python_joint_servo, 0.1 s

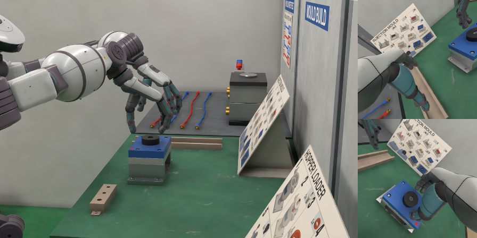R joints -23 113 79 124 77 -76 59, 693 -266 960, -1 0 -100, 100 1 -1, 68, tips 21 14 153, 34 102 154, 9 102 155. L joints 139 39 -84 112 73 -74 51, 751 10 955, 1 0 -100, -91 42 -1, 118, tips 22 11 153, 34 -127 155, 9 -127 155. Torso joints 222. Camera 597 -1798 1381, 12 96 -25, 99 -13 -1
right.servo_j([-0.400, 1.977, 1.376, 2.161, 1.337, -1.326, 1.027])
right.gripper.move(0.068)
right.move_thumb(0.021, 0.014, 0.153)
right.move_index(0.034, 0.102, 0.154)
right.move_middle(0.009, 0.102, 0.155)
left.servo_j([2.429, 0.684, -1.459, 1.952, 1.280, -1.299, 0.888])
left.gripper.move(0.118)
left.move_thumb(0.022, 0.011, 0.153)
left.move_index(0.034, -0.127, 0.155)
left.move_middle(0.009, -0.127, 0.155)
torso.move(0.222)

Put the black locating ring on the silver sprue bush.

right.servo_j([-0.349, 1.889, 1.379, 2.187, 1.385, -1.355, 0.956])
left.move_index(0.033, -0.126, 0.155)
